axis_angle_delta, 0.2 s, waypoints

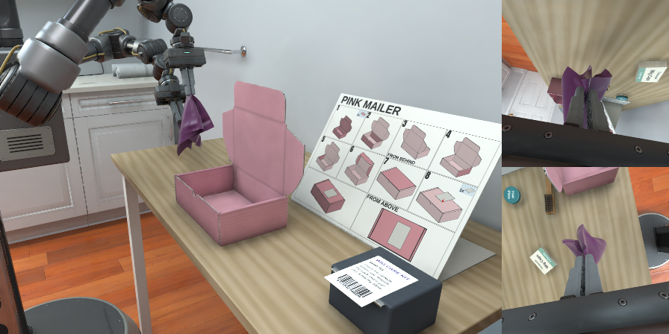R 485 -94 246, 0 -31 -95, -100 1 0, 2. L 486 6 144, -1 -71 -71, 100 -1 0, 7. Base. Camera 69 -1195 425, 46 82 -34, 87 -49 0

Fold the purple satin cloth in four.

right position: 0.0 0.0 0.0; gripper: 0.0
left position: 0.0 0.0 0.1; gripper: 1.5
base: 0.0 0.0 0.0
